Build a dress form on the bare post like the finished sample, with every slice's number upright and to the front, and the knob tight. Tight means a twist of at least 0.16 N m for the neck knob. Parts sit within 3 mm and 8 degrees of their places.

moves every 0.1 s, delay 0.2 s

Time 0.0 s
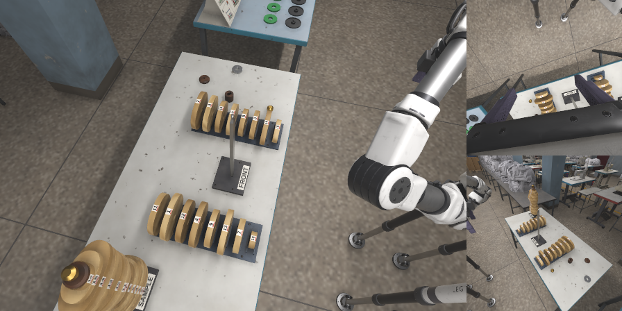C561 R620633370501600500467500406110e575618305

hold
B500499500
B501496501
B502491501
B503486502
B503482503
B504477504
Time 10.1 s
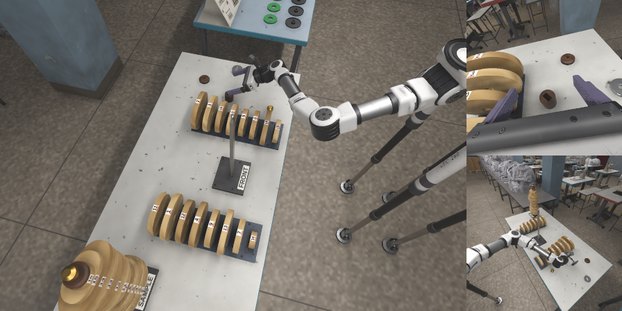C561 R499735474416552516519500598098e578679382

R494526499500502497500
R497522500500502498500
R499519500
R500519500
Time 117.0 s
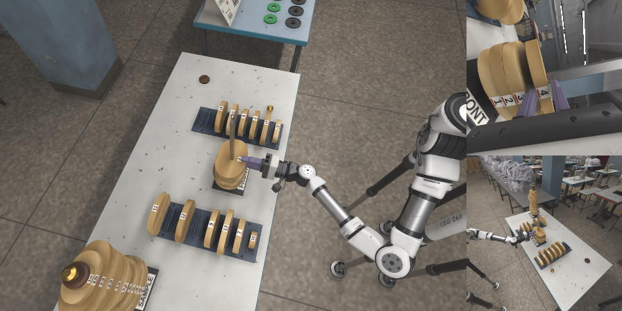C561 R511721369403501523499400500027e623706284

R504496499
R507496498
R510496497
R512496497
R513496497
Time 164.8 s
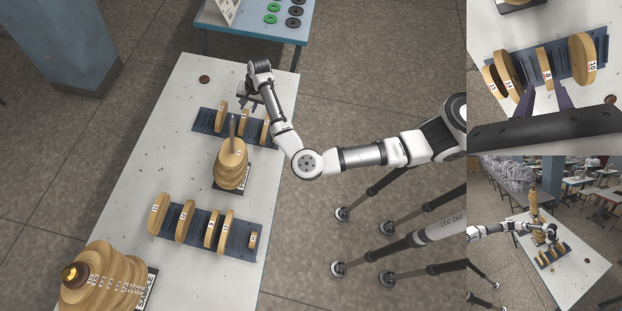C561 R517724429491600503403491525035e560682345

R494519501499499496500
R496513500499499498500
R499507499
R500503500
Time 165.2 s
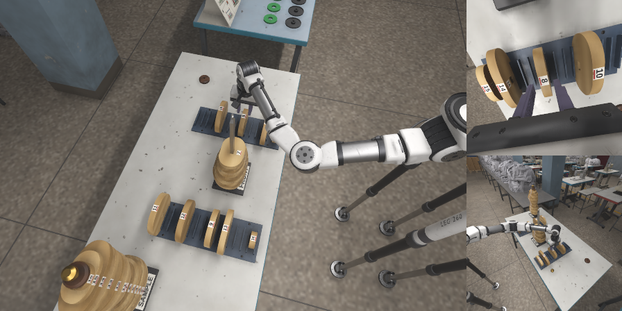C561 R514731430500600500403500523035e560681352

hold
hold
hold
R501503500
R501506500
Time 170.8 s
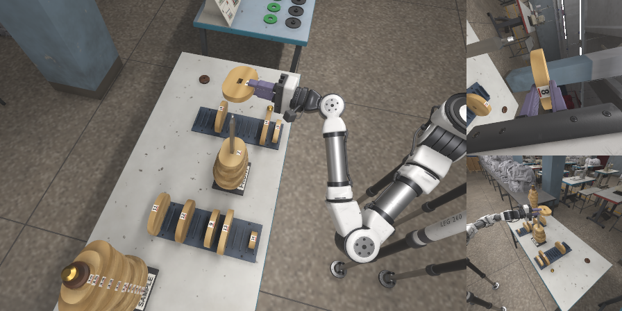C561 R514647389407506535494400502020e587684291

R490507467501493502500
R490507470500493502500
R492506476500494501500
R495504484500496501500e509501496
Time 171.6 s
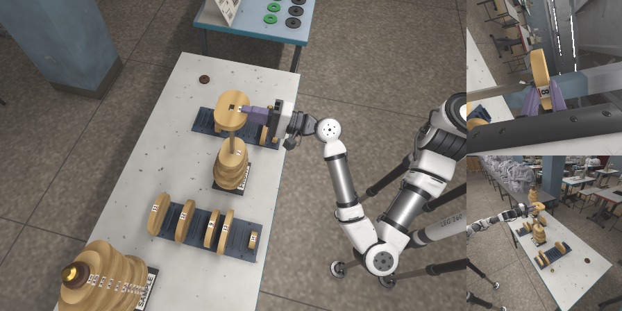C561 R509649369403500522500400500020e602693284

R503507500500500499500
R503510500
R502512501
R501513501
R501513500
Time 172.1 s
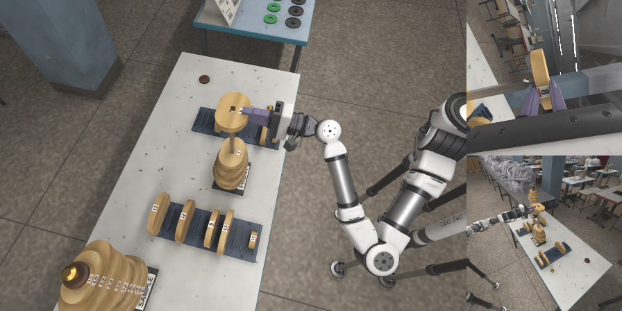C561 R510651369403501522499400500020e603694284

R500514500
R500514500
R500514501
R500515500
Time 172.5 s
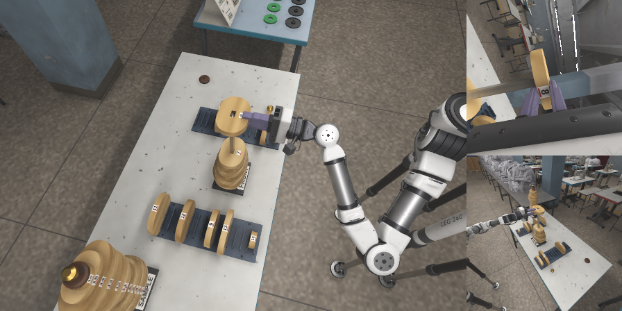C561 R510657369403501522499400500020e606698285

R501522500
R500528500
R501535500
R501540500
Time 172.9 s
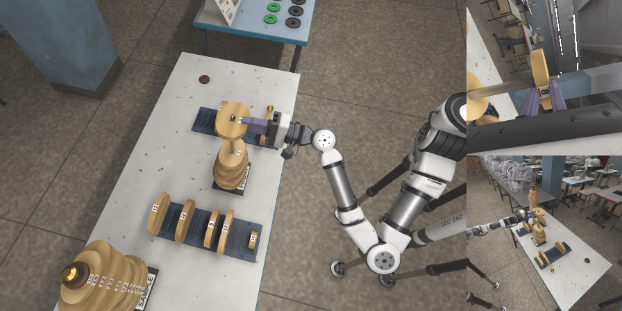C561 R510663369403500522499400500020e610703287

R500544501
R500545501
R500542501
R500538500
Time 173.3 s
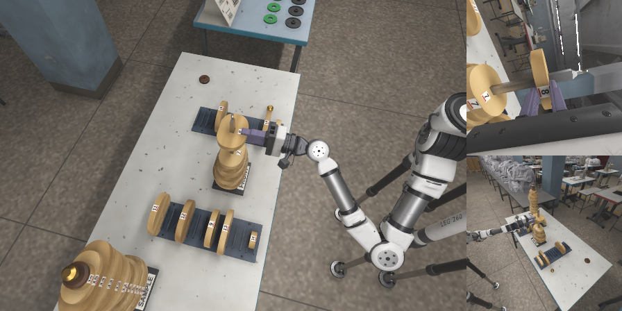C561 R510677369403500522499400500020e620713291

R500530500
R501522500
R500516500
R500511500
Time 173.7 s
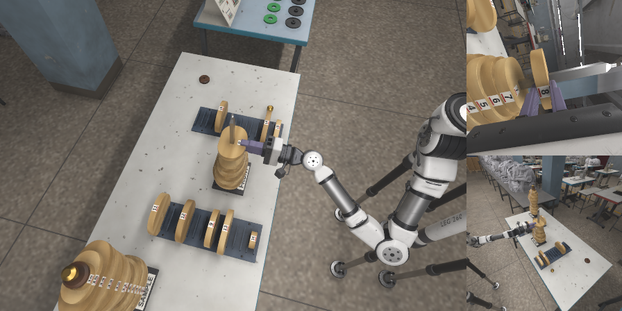C561 R510694369403501522499400500020e630720295

R501506500
hold
hold
hold
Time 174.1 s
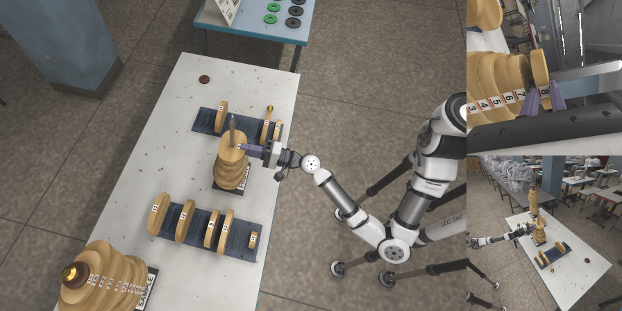C561 R510700369403501522499400500020e632722297

R500500500500500500515
R500500500500500500505
hold
hold
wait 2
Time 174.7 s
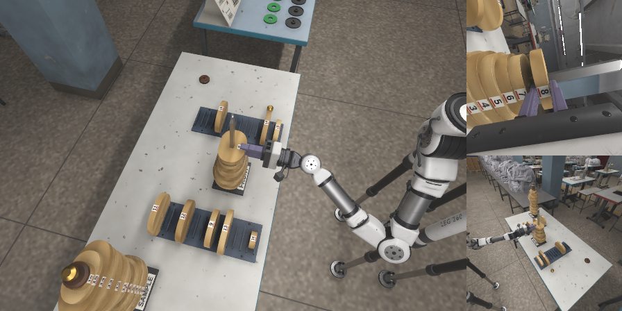C561 R510700369403501522499400500027e633722297

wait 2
R504499499
R508499498
R511499497
R512498496
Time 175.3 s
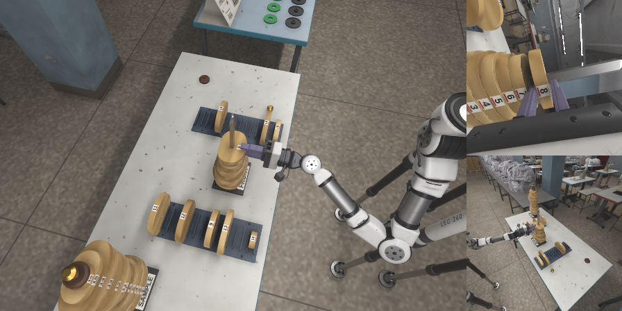C561 R510700369403501522499400500026e633722297

R512498496
R513498496500500500509
R511499494500500499500
R508501490500500497500
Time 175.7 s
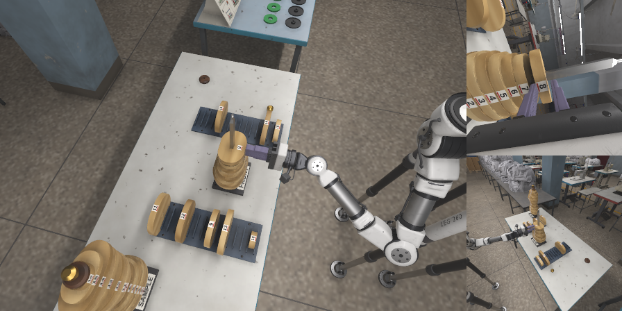C561 R515700368403501522499400500026e637721295

R503503482499499494500
R499504474499497491500
R495507464498496487500
R494509458498496484500
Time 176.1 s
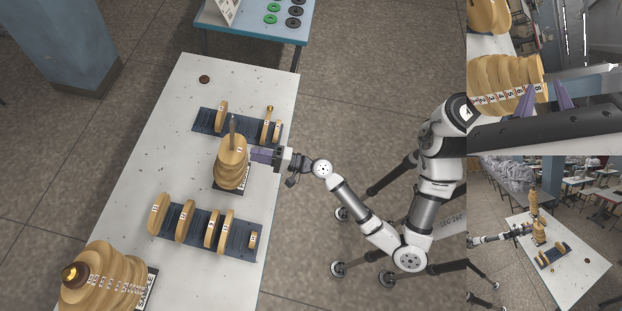C561 R518700363403506521493400500035e640717290

R493509453497495482500
R493510452497495481500e492449468
R493510453497495481500e492446471
R492510454497495481500e490444475
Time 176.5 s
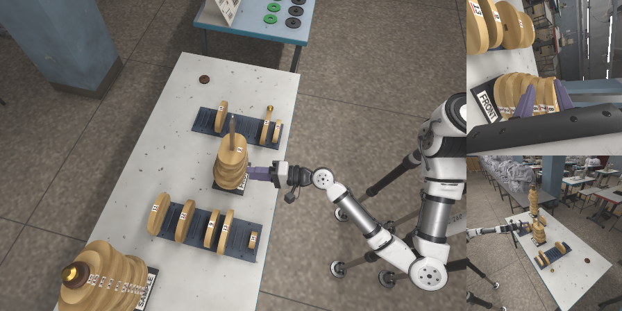C561 R516704346405528515472404502035e638701277

R491510458496496481500
R490510462496497480500
R489510467496498480500
R488509472497499480500
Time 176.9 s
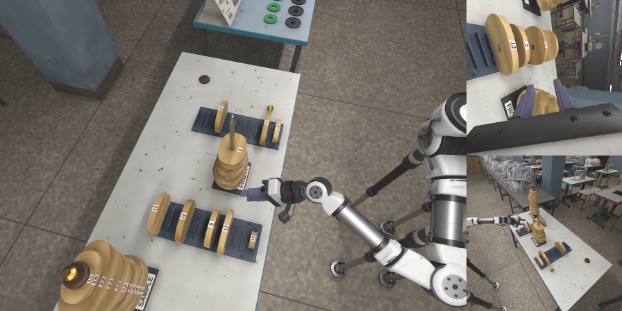C561 R514707330414550508450413503035e634679267

R487509477497500481500
R486509481497501481500
R484509486496502481500
R483509491496502480500
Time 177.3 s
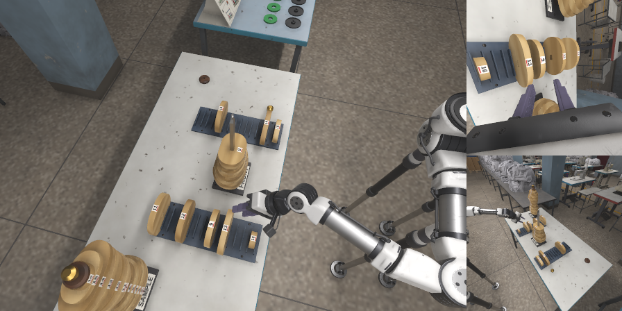C561 R508712317432574504427432506035e625658264

R481509495497503480500
R480509498497504481500
R479509500497505481500
R480510501497505481500
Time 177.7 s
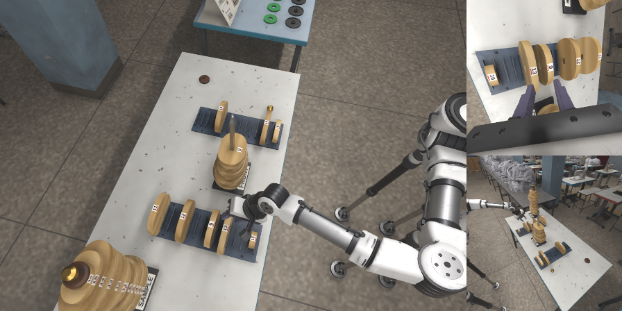C561 R502715313452588503413452510035e609647269

R480510501497504482500e456501531
R481510502497504483500e459503533
R484510502498503485500e462505533
R487512501498503487500
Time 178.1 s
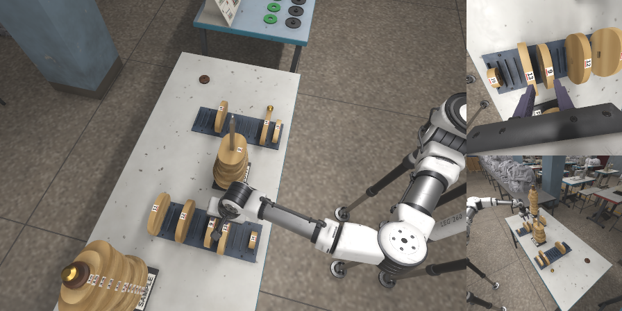C561 R493720313480598502404480518035e591647279

R490516501498502490500
R492519502498501493500
R495519501499500496500
R497515500499500498500
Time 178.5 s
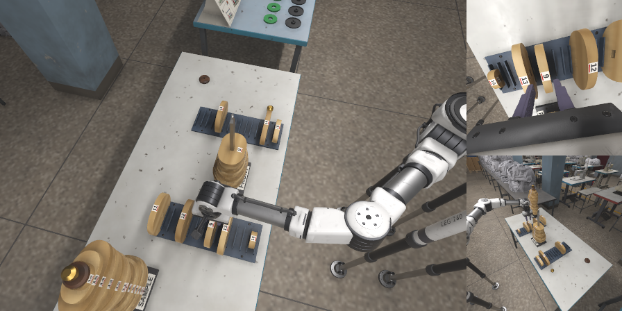C561 R488725314497600501403497522035e578650292

R499508499
hold
hold
R500500500
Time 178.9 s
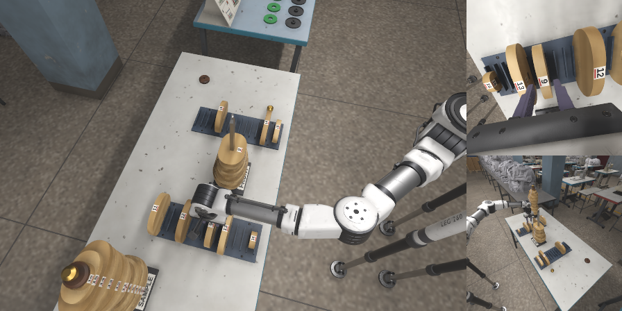C561 R487730314500600500403500522035e574654296

hold
R500501500
R500504500
R500508499
R500511499
R500513498
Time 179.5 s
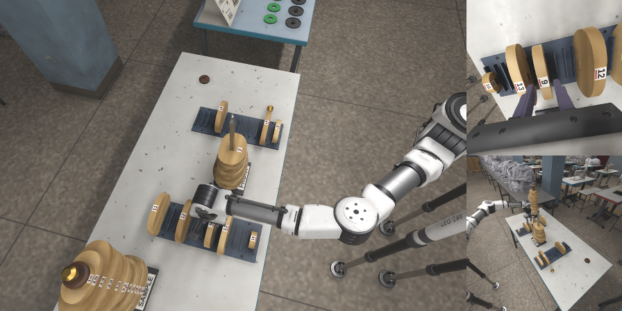C561 R487731314500600500403500522035e574654296

R500513499
R500512499
R499509499e497502503
R499506499
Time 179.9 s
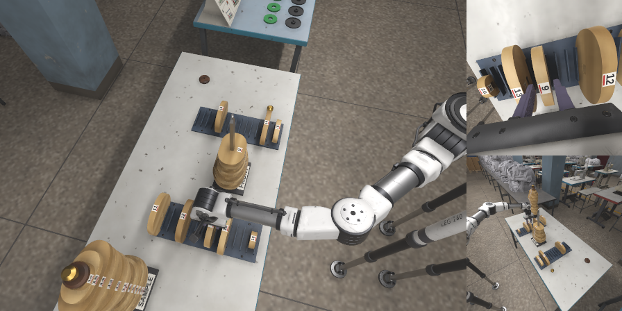C561 R487736313500600500403500523035e574657296

R499503500
hold
hold
R500500500500500500465
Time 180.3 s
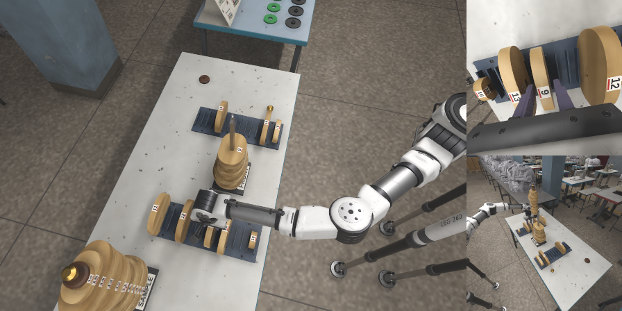C561 R487738313500600500403500522035e574658297

hold
hold
hold
hold
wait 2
